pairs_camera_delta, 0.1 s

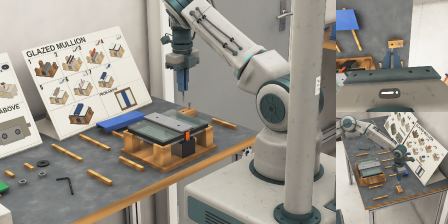R 49 -81 1840, 3 93 37, 72 -27 63, 8. Base. Camera 1558, -3 -93 -36

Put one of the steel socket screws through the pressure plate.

position x=-12 y=-14 z=-34 rotation rx=+0.0 ry=-0.7 rz=-0.2 grip=-8 | base forward=+0 left=+0 turn_left=+0.0
